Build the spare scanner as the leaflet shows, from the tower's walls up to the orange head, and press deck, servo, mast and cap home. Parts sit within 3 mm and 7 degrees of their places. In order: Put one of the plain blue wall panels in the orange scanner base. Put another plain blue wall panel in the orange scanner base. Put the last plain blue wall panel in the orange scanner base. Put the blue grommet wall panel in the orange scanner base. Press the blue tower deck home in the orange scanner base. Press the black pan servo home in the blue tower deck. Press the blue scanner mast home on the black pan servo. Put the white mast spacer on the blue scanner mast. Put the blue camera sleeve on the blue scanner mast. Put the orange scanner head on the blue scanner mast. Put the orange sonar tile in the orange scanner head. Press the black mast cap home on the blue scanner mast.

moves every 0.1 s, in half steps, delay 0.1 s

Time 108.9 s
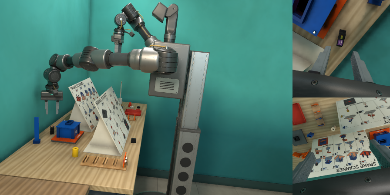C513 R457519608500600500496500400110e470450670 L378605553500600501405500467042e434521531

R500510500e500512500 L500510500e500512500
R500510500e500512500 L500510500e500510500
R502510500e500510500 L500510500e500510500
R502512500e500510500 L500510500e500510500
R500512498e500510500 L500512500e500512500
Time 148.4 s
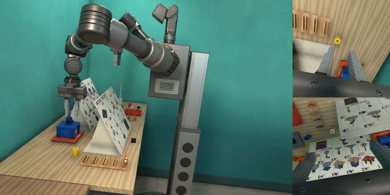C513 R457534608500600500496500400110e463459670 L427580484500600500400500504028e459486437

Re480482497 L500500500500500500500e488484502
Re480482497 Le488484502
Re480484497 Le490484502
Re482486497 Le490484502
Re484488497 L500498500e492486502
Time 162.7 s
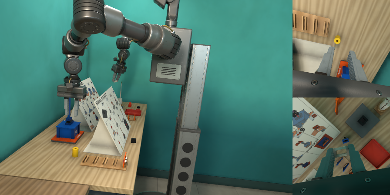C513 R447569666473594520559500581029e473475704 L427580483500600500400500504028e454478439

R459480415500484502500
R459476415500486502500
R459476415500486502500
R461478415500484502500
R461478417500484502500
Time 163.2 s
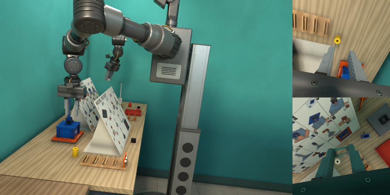C513 R436563644469594517548500588029e456465682 L427580484500600500400500504028e454478439

R459478417502484502500e469474425
R459480417502484504500
R459480415500486504500
R463484413500486502500
R465490411500486502500
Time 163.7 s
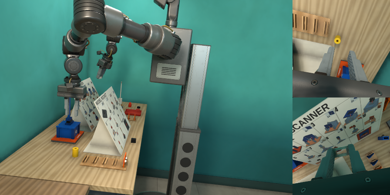C513 R426558622465593513535500594029e447460663 L427580484500600500400500504028e454478439

R469496411500486502500
R471498409500488502500e481502423
R473500409500488504500e485500420
R477502409500488504500e487506422
R477504409500488502500e491508422
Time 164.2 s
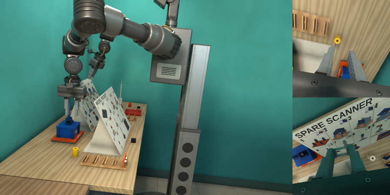C513 R417556598463592510523499597029e442460642 L427580484500600500400500504028e454478439

R477504411500488502500
R477504409498488504500
R477502409498488504500
R477500411500488502500
R477500409500488502500
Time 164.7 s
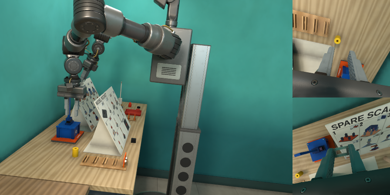C513 R411557574460591506513500599029e440463622 L427580484500600500400500504028e454478439

R475500407500488504500
R477506409500488504500
R483516413
R491526422
R498530446
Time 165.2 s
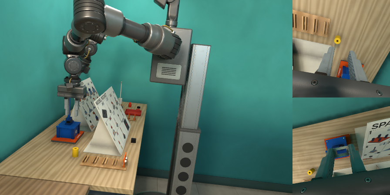C513 R405559550458591502503499600029e443469602 L427580484500600500400500504028e454478439

R499528470
R500518490
hold
R500500502
hold
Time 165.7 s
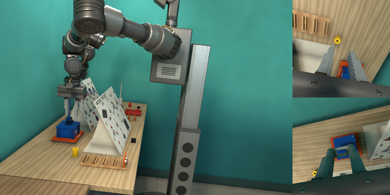C513 R404565542458591502503499600029e444475594 L427580484500600500400500504028e454478439

hold
R500502500
R500504500
R500506502
R500510502
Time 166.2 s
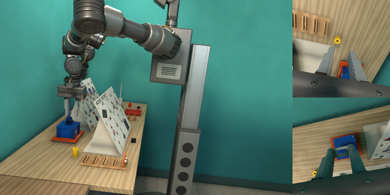C513 R404565542458591502503499600029e444475594 L427580483500600500400500504028e454478439

R500512502
R500512502
R498510500
R498508500
R500506500
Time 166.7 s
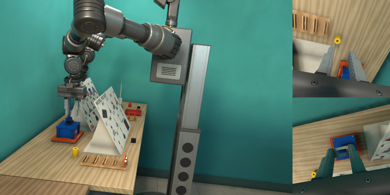C513 R404568543458591502503499600029e444477594 L427580483500600500400500504028e454478439

hold
hold
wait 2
R500502502
R500504502498500500500
R500508502
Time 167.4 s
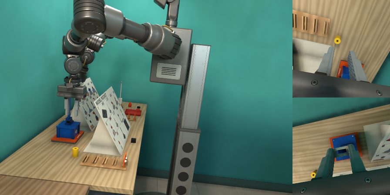C513 R404569543458591502503499600029e443478594 L427580484500600500400500504028e454478439

R500508502
R500506500
R500504500
R502504500e494516508
Re494516508
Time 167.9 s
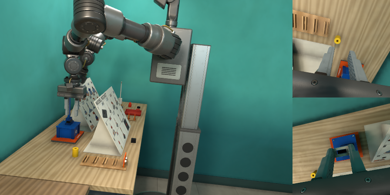C513 R404571543458591501503500600029e443479594 L427580483500600500400500504028e454478439

R500502502
hold
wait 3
R502500500
hold
hold
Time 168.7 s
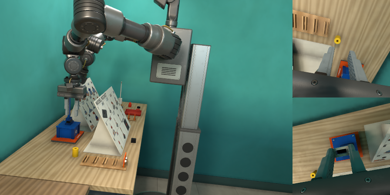C513 R404571543458591501503500600029e442481595 L427580484500600500400500504028e454478439

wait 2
R500502500
R500504500
R500506500
R502506502
R502506502
R500506500
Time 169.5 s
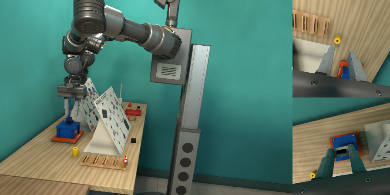C513 R404572543458591501503500600029e442482595 L427580484500600500400500504028e454478439

R500506500
R500506500
R500508500
R500508500
R500506500
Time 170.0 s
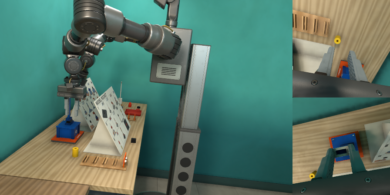C513 R404574543458591501503500600029e442483595 L427580484500600500400500504028e454478439

R500506500
R502506500
R502504500
R500504500
hold
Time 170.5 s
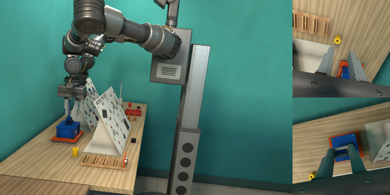C513 R404576543458591501503500600029e442484594 L427580484500600500400500504028e454478439

hold
hold
R500502502
hold
R500506502
R502510500
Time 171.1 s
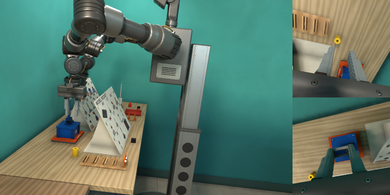C513 R404576543458591501503500600029e442485595 L427580484500600500400500504028e454478439

R502514500
R500512500
R500510500
R500510500
R500512502
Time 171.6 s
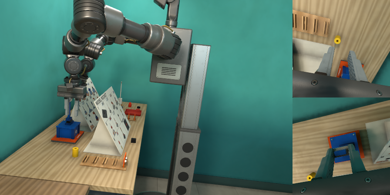C513 R404580543458591501503500600029e442487594 L427580484500600500400500504028e454478439

R500512502
R500512500
R500510500
R500510500e498514504
R502510500e496522508
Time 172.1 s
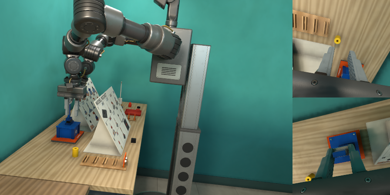C513 R404583543458591501503500600029e442489594 L427580484500600500400500504028e454478439

R502512502e496522506
R500512500e496520504
R500512500 Le500502500
R502514500
R502512500
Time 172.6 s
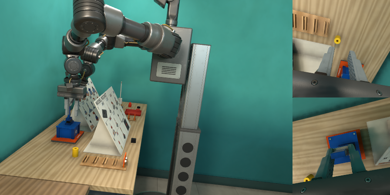C513 R404586543458591501503500600029e441495595 L427580484500600500400500504028e453478439

R500510500
R500512500
R500510500
R500510500
R500512500
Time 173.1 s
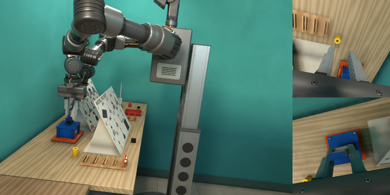C513 R404589543458591501503500600029e441497595 L427580484500600500400500504028e454478439

R502512500
R502512500
R502512502e498516508
R500512502e498520508
R500512502e498518508
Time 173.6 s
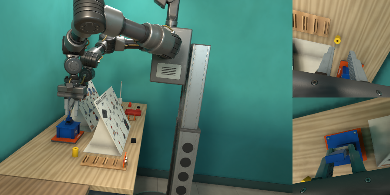C513 R404592543458591501503500600029e442500595 L427580483500600500400500504028e454478439

R502512500
R502510500
R502510500
R502510500
R502512500
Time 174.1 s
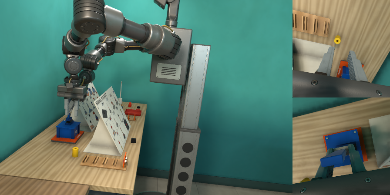C513 R404595543458591501503500600029e442504595 L427580484500600500400500504028e454478439

R502512500
R502512500
R502512502
R502512502
R502512502e500520506
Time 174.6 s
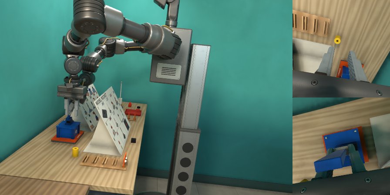C513 R404598543457591501503500600029e442506595 L427580484500600500400500504028e454478439

R502514502e500526510
R502514502
R502512502
R502510500
R502510500
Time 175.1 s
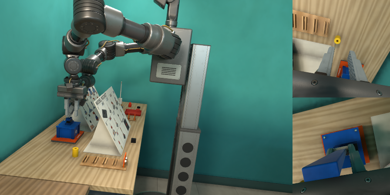C513 R404601543458591501503500600029e442510595 L427580483500600500400500504028e454478439

R502510502
R502508502
R500500500500500500500
hold
hold
hold
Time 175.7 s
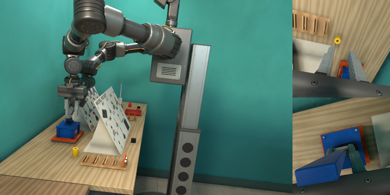C513 R404603543457590501503500600029e443511595 L427580484500600500400500504028e454478439

hold
hold
R502500500500500500515
hold
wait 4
R500482502
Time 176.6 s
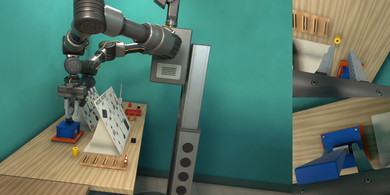C513 R404603543457590501503500600044e443511595 L427580484500600500400500504028e454478439

R500460500
R502436500
R504422500500498500503
R504412502
R506410502
